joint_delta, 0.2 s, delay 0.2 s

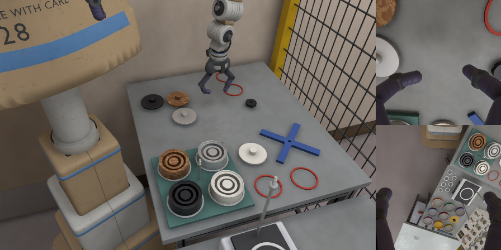R joints 149 -5 -100 83 -84 61 85, 282 -35 586, 0 0 -100, 0 100 0, 126, tips 0 -74 146, 0 74 147. L joints 38 93 -120 111 -9 -19 -14, 43 515 82, -1 0 -100, 26 97 -1, 54, tips 0 42 142, 0 -29 131. Torso joints 683. Base. Camera 660 -111 740, -57 45 -69, 63 78 -1

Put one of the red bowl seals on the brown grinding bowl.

L462495470367574626570476t500485488i500511500 B500500500
